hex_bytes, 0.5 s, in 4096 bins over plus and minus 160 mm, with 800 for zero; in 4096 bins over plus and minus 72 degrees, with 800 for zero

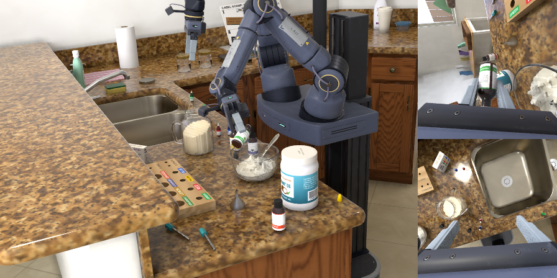R -97 421 1915, -17 98 -3, -15 0 99, 110. L 58 571 1470, 22 35 -91, 15 91 39, 32. Base. Camera 732, -3 37 93, 100 7 0

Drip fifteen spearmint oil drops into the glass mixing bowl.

8007FE80080080080000080684C7C380A80E7E0FFF800800800
